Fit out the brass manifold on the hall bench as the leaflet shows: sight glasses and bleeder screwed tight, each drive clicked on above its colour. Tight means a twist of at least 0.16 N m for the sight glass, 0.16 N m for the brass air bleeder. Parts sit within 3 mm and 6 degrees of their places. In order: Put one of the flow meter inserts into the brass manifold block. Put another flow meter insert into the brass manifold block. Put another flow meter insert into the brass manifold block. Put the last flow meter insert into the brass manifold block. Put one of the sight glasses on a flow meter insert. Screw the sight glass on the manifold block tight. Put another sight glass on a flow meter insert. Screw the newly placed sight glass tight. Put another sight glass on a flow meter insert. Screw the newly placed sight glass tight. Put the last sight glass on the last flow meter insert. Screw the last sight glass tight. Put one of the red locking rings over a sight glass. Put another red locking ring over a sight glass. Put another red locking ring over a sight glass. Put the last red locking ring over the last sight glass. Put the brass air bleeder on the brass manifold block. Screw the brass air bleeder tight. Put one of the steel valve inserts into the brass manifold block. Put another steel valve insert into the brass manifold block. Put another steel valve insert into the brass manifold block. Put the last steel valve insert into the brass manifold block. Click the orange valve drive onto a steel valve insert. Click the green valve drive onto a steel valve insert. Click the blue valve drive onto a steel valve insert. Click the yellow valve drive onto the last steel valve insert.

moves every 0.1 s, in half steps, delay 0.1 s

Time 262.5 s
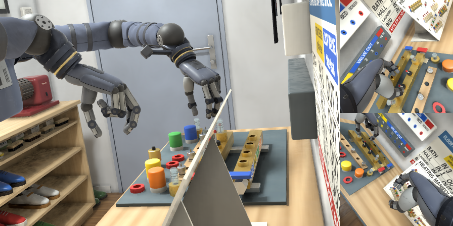C512 R467550447500600501600500509040t515519624i524574625m507574625r490540566l478539559e395501378 L512563513500600500430500571042t515482624i524425625m506425625r490460566l478461560e459508601

L481504469500460500500
L480504467500462500500
L480504467500462500500e514494459
L480504467500462500500
L479504466500462500500
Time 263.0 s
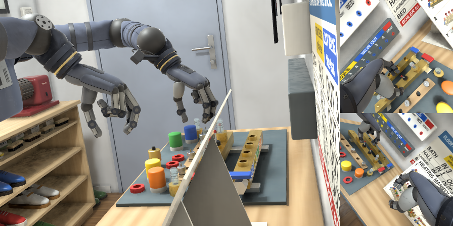C512 R467550447500600501600500509040t515519624i524574625m507574625r490540566l478539559e395501378 L508564505500600500410500544042t515482624i524425625m506425625r490460566l478461560e462507594

L480508467500462500500
L481508469500462500500
L481508469500462500500
L480510467500462500500
L480510467500462500500e504506436
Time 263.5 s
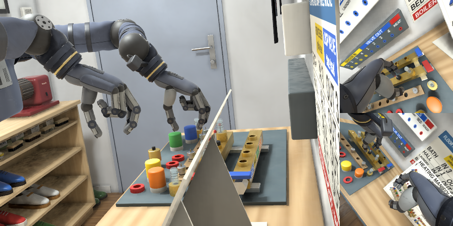C512 R467550447500600501600500509040t515519624i524574625m507574625r490540566l478539559e395501378 L502565496500600500400500509042t515482624i524425625m506425625r490460566l478461560e465509579

L480510467500464500500e502504433
L481512469501464502500e499510436
L481516472501462502500e496514435
L481516472500462500500
L481520472500464500500
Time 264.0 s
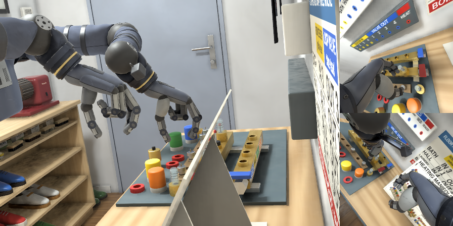C512 R467550447500600501600500509040t515519624i524574625m507574625r490540566l478539559e395501378 L497569488500600500404500473042t515482624i524425625m506425625r490460566l478461560e465512561

L482524473500464500500
L485528476502462499500
L487532482502462499500
L489532488500466500500
L495528494500478500500
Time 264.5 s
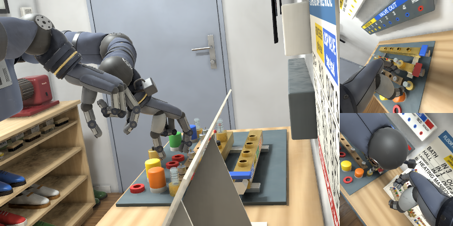C512 R467550447500600501600500509040t515519624i524574625m507574625r490540566l478539559e395501378 L492576481500600500420500440042t515482624i524425625m506425625r490460566l478461560e461519545

L499522498500488500500
L500512500500494500500
hold
hold
hold
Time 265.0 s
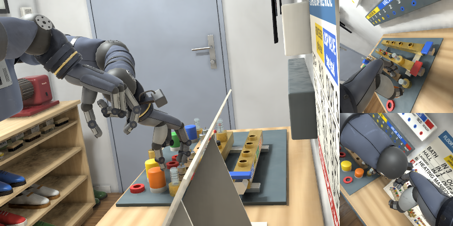C512 R467550447500600501600500509040t515519624i524574625m507574625r490540566l478539559e395501378 L492581480500600500428500431042t515482624i524425625m506425625r490460566l478461560e458522541

hold
L500514500
L500530500e496510498
L499546498e494514495
L499556498e490526493
L499550498e486536495
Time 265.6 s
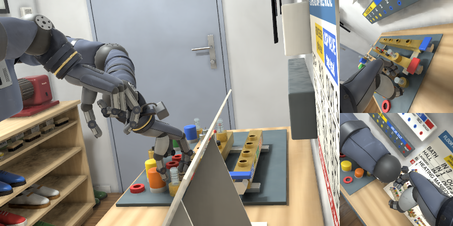C512 R467550447500600501600500509040t515519624i524574625m507574625r490540566l478539559e395501378 L492589480500600500428500431042t515482624i524425625m506425625r490460566l478461560e458525540

L500536500e487536500
L498520501e492522499
L500508503
L501502502
hold
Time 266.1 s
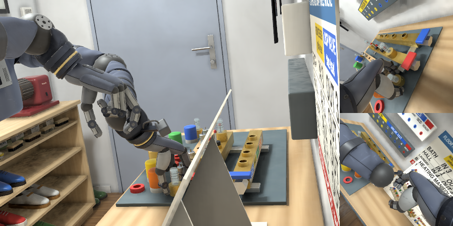C512 R467550447500600501600500509040t515519624i524574625m507574625r490540566l478539559e395501378 L491596480500600500427500431042t515482624i524425625m506425625r490460566l478461560e455531539

Lt500496500i500504500m500504500
Lt500488500i500511500m500512500
Lt500488500i500512500m500512500
Lt500497500i499501500m500501500
Lt501494498i499500499m500502498r500500498l501499499
Lt501487496i499503498m500505497r500500497l501499497
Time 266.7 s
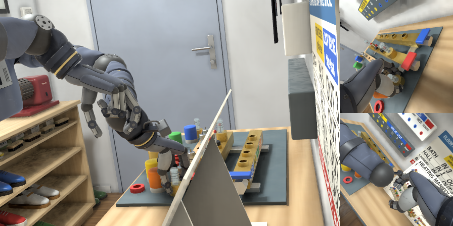C512 R467550447500600501600500509040t515519624i524574625m507574625r490540566l478539559e395501378 L492596480500600500427500431026t515475625i524434626m506433626r490460566l478461560e455531539

Lt501485496i499506498m500507497r500500497
L500498500t501485496i499508498m500509497r500500497l501500497
L498492501r500500497
L498480501r500500497l500500498
L500464500r500500497l500500498
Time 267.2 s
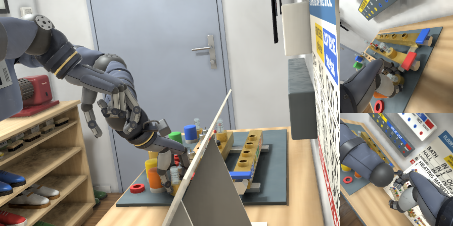C512 R467550447500600501600500509040t515519624i524574625m507574625r490540566l478539559e395501378 L491595480500600500427500431024t515472624i524434625m507433625r490460561l479461556e455531539

L508436504
L514412512t500485496r500499498l500499498
L528406527
L543414543e526442541
L556432558r499499499l500499499e526432551
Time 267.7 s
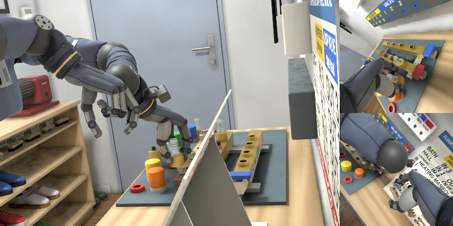C512 R467550447500600501600500509040t515519624i524574625m507574625r490540566l478539559e395501378 L495577483500600500427500431024t515472624i524434625m507433625r491459558l479460553e459523544

L566452568e519450556
L570478572e514474555
L568504569i499506499r500499499l500499499
L547530549
L525546523
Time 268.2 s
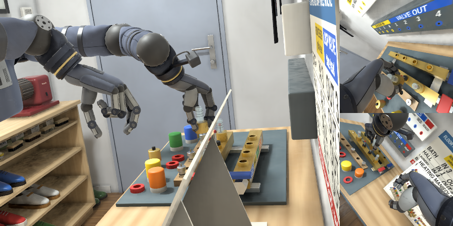C512 R467550447500600501600500509040t515519624i524574625m507574625r490540566l478539559e395501378 L513567501500600500427500431024t515472624i524434625m507433625r490458557l478458551e464512558

L509546506
L502534499
L497520500
hold
hold
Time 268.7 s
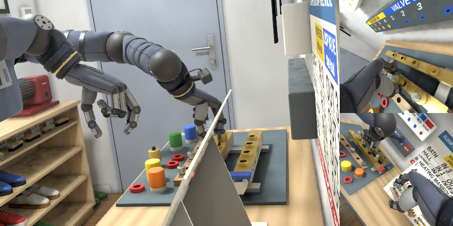C512 R467550447500600501600500509040t515519624i524574625m507574625r490540566l478539559e395501378 L516577503500600500427500431024t515472624i524434625m507433625r490458556l478458551e464518559

hold
hold
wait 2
L499502498
L500508497
L500516497
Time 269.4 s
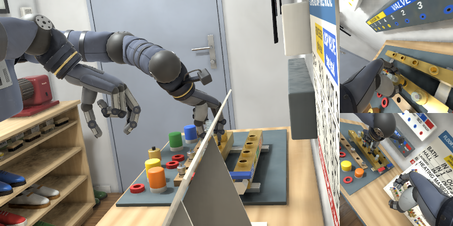C512 R467550447500600501600500509040t515519624i524574625m507574625r490540566l478539559e395501378 L516577504500600500427500431024t515472624i524434625m507433625r490458556l478458551e464518559

L500522500
L498526501
L497526500500502500500
L498516501500512500500
L500510503500528500500e503494533
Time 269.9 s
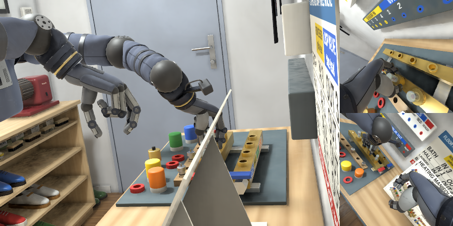C512 R467550447500600501600500509040t515519624i524574625m507574625r490540566l478539559e395501378 L516582503500600500427500431024t514472624i524434625m507432625r490458556l478458551e463521558

L501510502500562500500e506488564
L501508502500592500500e505484589
L501502504498606501500e501482597
L501502504498608501500
L502502503500602500500
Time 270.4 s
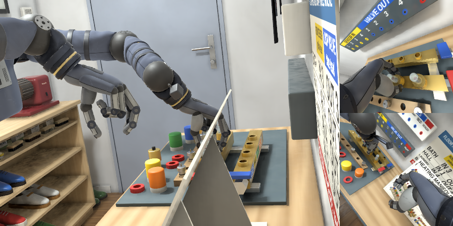C512 R466550447500600501600500509040t515519624i524574625m507574625r490540566l478539559e395501378 L516583503500600500401500489024t515473624i523435625m506434625r490458556l478458551e464517575

L502502503500596500500e492476556
L502502503500584500500
L502502503497570500500
L502502503497564500500
L502502503500562500500
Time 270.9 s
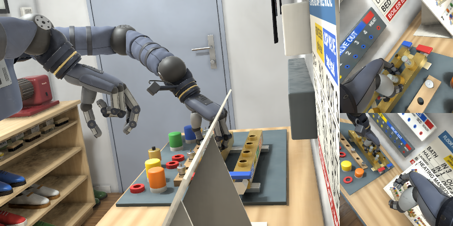C512 R466550447500600501600499509040t515519624i524574625m507574625r490540566l478539559e395500378 L515583503500600500426499567024t516473624i523435625m506434625r490458556l478458551e462514589

L504502502500560500500
L504502502500562500500
L504502502500562500500t498484495i500505499m499506498r500499500e496548478
L504502502500568500500e497560457
L505502504500580500500
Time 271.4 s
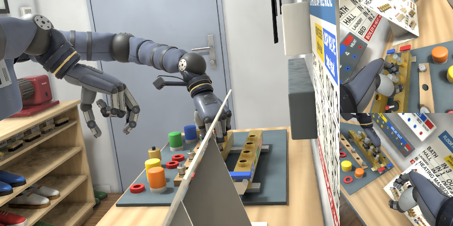C512 R466550447500600501600499509040t515519624i524574625m507574625r490540566l478539559e395501378 L515583503500600501475499597024t517473624i524435625m506434625r490458556l478458551e462521586

L504502502498586501500
L504502499498576501500t496485496
L503502500500558500500
L502500499500530500500
L502500499500510500500
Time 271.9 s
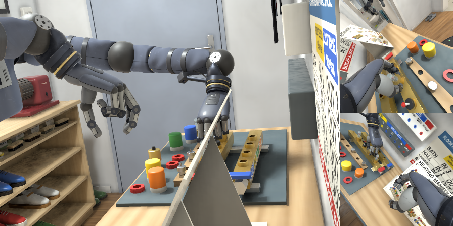C512 R466550447500600501600499509040t515519624i524574625m507574625r490540566l478539559e395501378 L516584504500600500542500591024t516472624i524434625m506433625r490457556l478458551e463525563

hold
hold
hold
L503498498500490500500t498490498i499504499m500506499
L503496498500476500500t499497500i500501500m500502500
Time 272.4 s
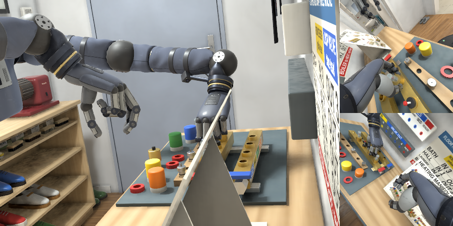C512 R467550447500600501600500509040t515519624i524574625m507574625r490540566l478539559e395501378 L515583504500600500546500589024t515472624i524434625m506433625r490457556l478458551e463524561

L503496498500454500500t500501500i500499500m500499500
L503498498499432498500t500501500i500497500m500498500
L502498499499424498500t500502500i500496500m500496500e490500596
L498498501500422500500t500504500i500496500m500495500
L497498500500422500500t500505500i500496500r500500503l500500503
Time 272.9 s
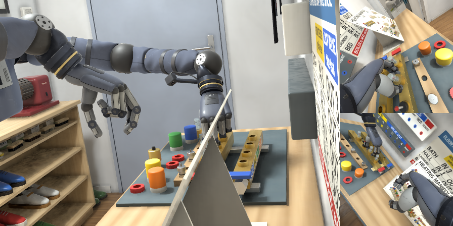C512 R467550447500600501600500509040t515519624i524574625m507574625r490540566l478539559e395501378 L516583503500600501499499600030t515475625i525431625m506430625r490457556l478458551e462526581

L499500498497426500500i499497500r500501504l501502505
L499498498497430500500r500502507l501503506
L500500500498430501500l500501503e500492510
L500500500500428500500r500500503l500500502
L500500500500426500500r500500502l500500502
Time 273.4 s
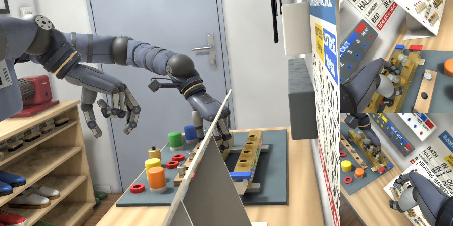C512 R467550447500600501600500509040t515519624i524574625m507574625r490540566l478539559e395501378 L516583504500600500435500576038t515480625i524426625m506427625r490459563l479460557e461522591

L502498499500420500500l501501502
L502500499500410500500
L500500500500404500500r500501501e509512436
L500502500501402502500
L500500500503402500500
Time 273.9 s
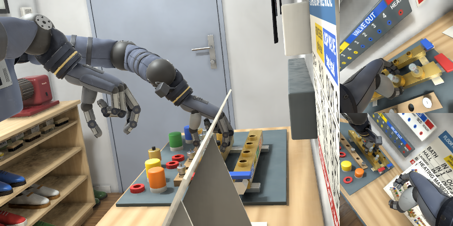C512 R467550447500600501600500509040t515519624i524574625m507574625r490540566l478539559e395501378 L516583504500600499400500506038t515480625i524426625m506427625r490459565l479461559e462525581

L499500498503402500500t500498500i500501500m500501500e501510402
L499502498501416502500t500490500i500509500m500509500
L498500501501436502500t501497500i500501500m500501500
L497502502501462502500t501492498i500504499m500504499r500500499l500500499
L498500501501488502500t502488497i499504499m500504498r500500497l500500497
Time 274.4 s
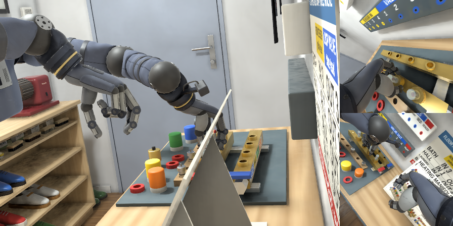C512 R467550447500600501600500509040t515519624i524574625m507574625r490540566l478539559e395501378 L516583503500600499426500432029t514475625i524431626m506431626r490460566l479461559e461528559

L500500503501514502500t501486497i499506499m500506498
L501500502502536499500t501487497i499506499m500506498r500500497l501500497
L502500503500560500500t501487497r500500497e507490562
L502500503500584500500r500500497l501499498
L502500503500596500500r500500497l500500498
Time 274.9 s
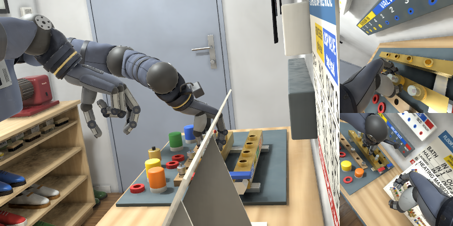C512 R467550447500600501600500509040t515519624i524574625m507574625r490540566l478539559e395501378 L515583503500600500414500448025t515473624i523433625m506433624r490460561l479461555e462527565

L502500503500600500500t500486496i500505499l500500498e496484591
L501500502498602501500m500504499r500499497l500500498
L501500502498602501500
L501498502499594498500e496474548
L503500500499582498500r499499499l500499499
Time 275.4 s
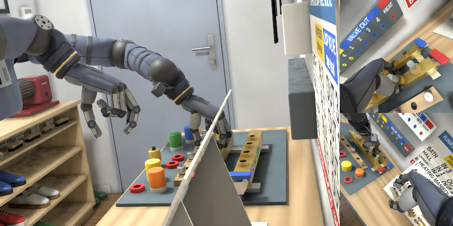C512 R467550447500600501600500509040t515519624i524574625m507574625r490540566l478539559e395501378 L515583504499600501408499539025t516473624i524433625m506433625r491459557l479460552e461524587

L503500500498574501500
L503498500498570501500
L503498500497568500500r500498499l500499499
L502500499497568500500
L502500499499572498500
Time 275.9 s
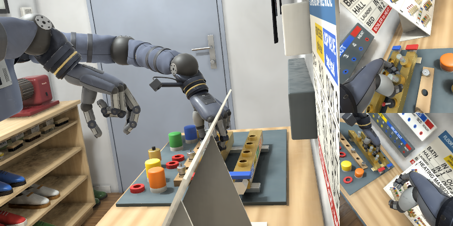C512 R467550447500600501600500509040t515519624i524574625m507574625r490540566l478539559e395501378 L516583504500600501461499592025t516473624i524433625m506433625r490457556l478459551e461523588

L503498498500578500500
L503498498498576501500
L502500499498564501500t498487497
L502498499499542498500t498492498i499504499m500503499
L500498497499510498500t500499500i500501500m500501500
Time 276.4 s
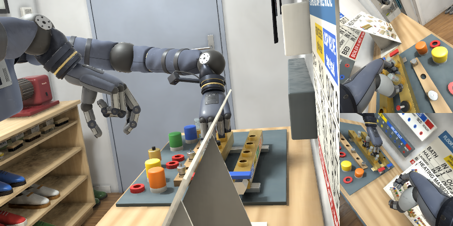C512 R467550447500600501600500509040t515519624i524574625m507574625r490540566l478539559e395501378 L516583504500600500520500598025t516472624i524432625m506433625r490457556l478458550e462526574

L502500499500476500500t500501500i500499500m500499500
L501500502500442500500t500502500i500497500m500497500
L500500500500422500500t500503500i500496500m500496500e490492580
L497498500498420501500t500503500i500496500m500496500
L497498500497426500500
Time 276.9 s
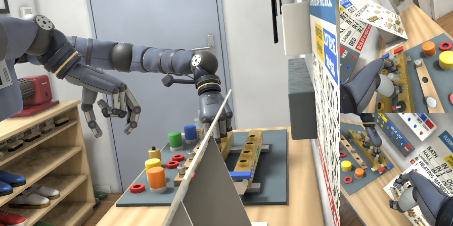C512 R467550447500600501600500509040t515519624i524574625m507574625r490540566l478539559e395501378 L516583504500600501481499598032t516476624i524429625m506430625r490457556l478458550e461524586

L499500498499430498500t500502500m500498500r500501502l500500502e496488528
L499500498498430501500t500502500r500502506l500501503
L500500500498430501500t499502500r500501504l501502506
L500500500500430500500m500499500r500503504l500501503
L499498498500420500500r500502504l501502503
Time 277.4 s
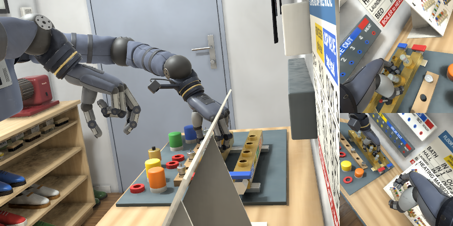C512 R467550447500600501600500509040t515519624i524574625m507574625r490540566l478539559e395501378 L516583504500600500428500570037t516479624i524427625m506427625r490459560l478460554e461522590

L500498500500410500500l501501503e509510456
L502500499500402500500
L502502499501398502500r500499502
L500502500501396502500l500500501e508512404
L500500500503394500500t500498500i500502500m500501500l500500501
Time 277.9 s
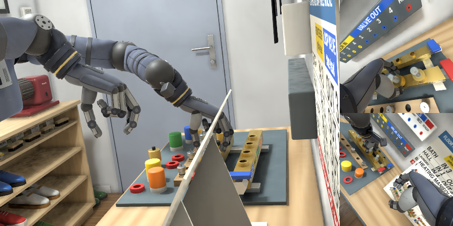C512 R467550447500600501600500509040t515519624i524574625m507574625r490540566l478539559e395501378 L516583504500600499400500492038t515480624i524427625m506426625r490460565l479461558e462526578

L497500500503410500500t500490500i500510500m500509500
L494502499501432502500t500498500i500501500m500501500
L498500501501462502500t501494498i499502499m500502499r500500499l500499499
L501500502503490500500t502490497i499502498m500502498r500500497l501500497
L501500502503516500500t501485497i499507499m500507499l501500497
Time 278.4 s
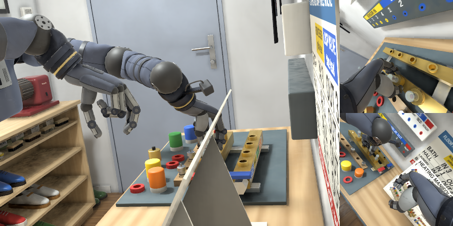C512 R467550447500600501600500509040t515519624i524574625m507574625r490540566l478539559e395501378 L516583503500600499430500428030t515476624i524431625m506430625r490460565l479461559e461528558

L502500503500538500500r500500497l501500497e507490542
L502500503500564500500r500500497
L502502503500586500500i500505499r500500497l500500498
L504502505498598501500r500500497l500500498e501486594
L504502505498602501500l500500498
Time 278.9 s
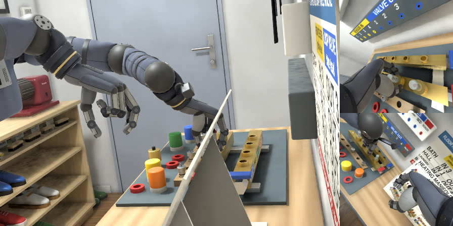C512 R466550447500600501600499509040t515519624i524574625m507574625r490540566l478539559e395501378 L516583503500600500403500475025t515474624i523434625m506433625r491460560l479461554e462526575

L502502503500602500500m500503499r500499498l500499498
L502502503500600500500e493482563
L502502503500592500500t500485496i499504499r499499498l500499499
L502502503497580500500l500499499e499480526
L504502502497572500500r500499499
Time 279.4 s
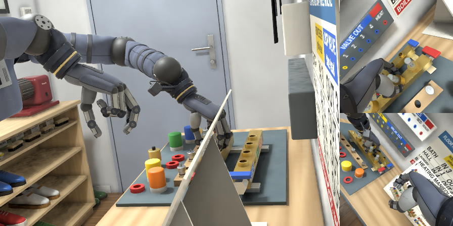C512 R466550447500600501600500509040t515519624i524574625m507574625r490540566l478539559e395501378 L515583503500600501416499554025t516474624i524434625m506433625r490459558l479460552e461522589

L504502502499568498500
L503502500499568498500t499487497r500498499l500499499
L503502500498568501500
L503502500498572501500
L504500499500578500500
